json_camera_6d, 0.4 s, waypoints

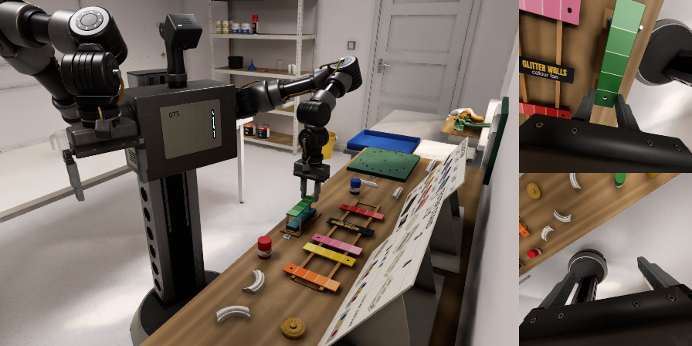R -284 22 675, 0 92 40, -77 25 -58, 110. L 171 80 1183, 0 92 40, -84 -22 50, 35. Base. Camera 622, 0 -92 -40
{"right": {"position": [-0.284, 0.022, 0.675], "rotation": [0.634, 0.306, -0.710, -0.774, 0.254, -0.581], "gripper": 0.110}, "left": {"position": [0.171, 0.080, 1.183], "rotation": [-0.547, 0.332, -0.769, -0.837, -0.218, 0.502], "gripper": 0.035}, "base": [0.000, 0.000, 0.000]}

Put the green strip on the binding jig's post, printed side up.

{"right": {"position": [-0.284, 0.023, 0.675], "rotation": [0.634, 0.305, -0.711, -0.774, 0.254, -0.581], "gripper": 0.110}, "left": {"position": [0.173, 0.079, 1.187], "rotation": [-0.545, 0.332, -0.770, -0.839, -0.217, 0.500], "gripper": 0.022}, "base": [0.000, 0.000, 0.000]}
